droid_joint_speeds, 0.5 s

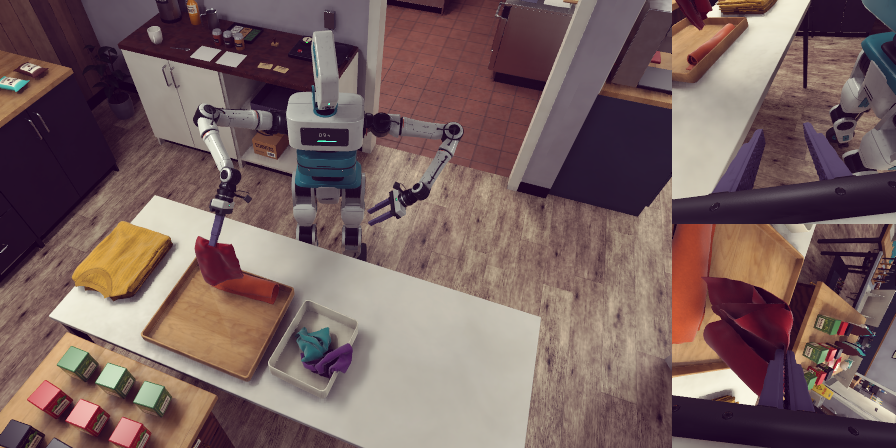R joints -44 132 39 96 -110 50 153, 655 -389 335, 71 -24 -66, 67 -4 74, 3. L joints 53 88 -78 119 131 -49 -84, 332 214 138, 4 -77 -64, -100 -5 0, 57. Torso joints 405. Base. Camera 1691 130 1721, -64 -4 -77, -5 100 -1

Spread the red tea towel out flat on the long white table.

[0.38, -0.32, -0.15, 0.34, 0.23, 0.19, -0.69, 1.00, 0.00, 0.00, 0.00, 0.00, 0.00, 0.00, 0.00, 0.55, 0.000, 0.000, 0.000, 0.000]
